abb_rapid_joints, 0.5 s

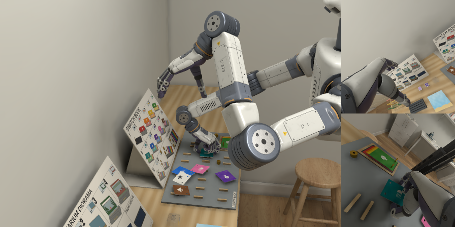R joints 55 26 -76 38 76 -101 -169, 509 -339 15, 1 -4 -100, -100 -3 -1, 39, tips 15 10 115, 15 84 116, 6 43 75, -9 40 66, -21 39 59. L joints 81 45 -36 111 65 -115 46, 518 248 549, 0 0 -100, -100 0 0, 96, tips 15 12 123, 21 -106 124, 4 -106 125, -13 -107 122, -28 -104 102. Torso joints 832. Base. Camera 329 1364 1015, 18 -89 -42, -98 -19 -2
T_ROB_R: MoveAbsJ [54.8,25.8,-76.0,37.8,76.4,-100.5,-169.1], vmax, fine, tool0;
T_ROB_R: g_MoveTo 38.8;
T_ROB_R: Set_thumb [15.4,9.9,115.1];
T_ROB_R: Set_index [15.5,84.1,116.0];
T_ROB_R: Set_middle [6.0,43.2,74.6];
T_ROB_R: Set_ring [-9.5,39.9,65.6];
T_ROB_R: Set_little [-21.2,39.2,59.5];
T_ROB_L: MoveAbsJ [81.0,45.4,-36.2,111.4,65.4,-115.1,45.5], vmax, fine, tool0;
T_ROB_L: g_MoveTo 96.0;
T_ROB_L: Set_thumb [15.0,12.0,123.1];
T_ROB_L: Set_index [21.1,-105.6,124.2];
T_ROB_L: Set_middle [4.0,-106.2,125.3];
T_ROB_L: Set_ring [-12.6,-106.9,121.5];
T_ROB_L: Set_little [-28.2,-104.4,102.2];
Set_torso [831.9];
Set_base [0.0,0.0,0.0];

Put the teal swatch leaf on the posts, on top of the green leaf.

T_ROB_R: MoveAbsJ [54.9,25.5,-76.1,37.1,76.4,-100.8,-169.5], vmax, fine, tool0;
T_ROB_R: g_MoveTo 18.6;
T_ROB_R: Set_thumb [15.1,16.5,113.5];
T_ROB_R: Set_index [15.8,75.8,111.6];
T_ROB_R: Set_middle [6.0,43.2,72.1];
T_ROB_R: Set_ring [-10.0,40.4,63.6];
T_ROB_R: Set_little [-21.2,39.2,57.5];
T_ROB_L: MoveAbsJ [81.0,45.3,-36.3,111.2,65.3,-115.1,45.5], vmax, fine, tool0;
